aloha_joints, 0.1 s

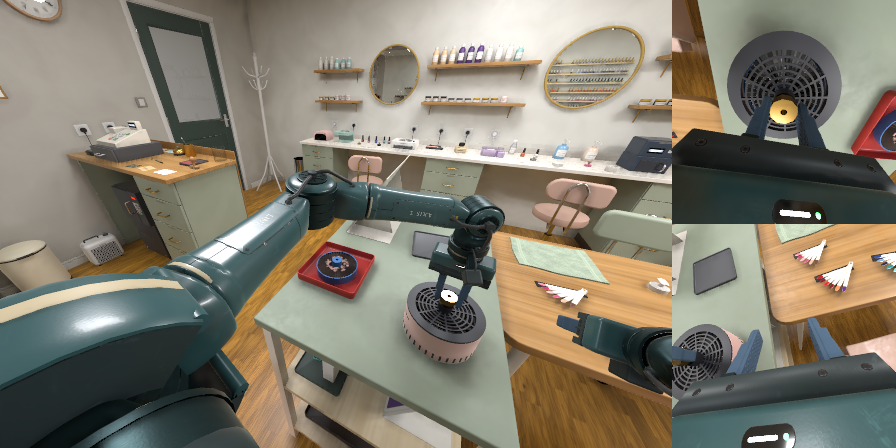R joints 43 30 -40 116 -157 84 40, 558 -133 174, 76 14 -63, 18 -98 -1, 62. L joints 94 20 -99 75 -84 84 -120, 536 81 126, 0 0 -100, -10 100 0, 34. Torso joints 374. Base. Head 39 30. Camera 100 57 526, 67 54 -51, 63 -78 0
[1.636, 0.340, -1.723, 1.307, -1.473, 1.460, -2.088, 0.31, 0.745, 0.532, -0.704, 2.022, -2.741, 1.459, 0.694, 0.57, 0.374, 0.000, 0.000, 0.000, 0.682, 0.532]

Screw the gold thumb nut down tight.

[1.626, 0.350, -1.720, 1.320, -1.491, 1.449, -2.557, 0.00, 0.738, 0.533, -0.708, 2.020, -2.748, 1.449, 0.696, 0.57, 0.377, 0.000, 0.000, 0.000, 0.679, 0.531]
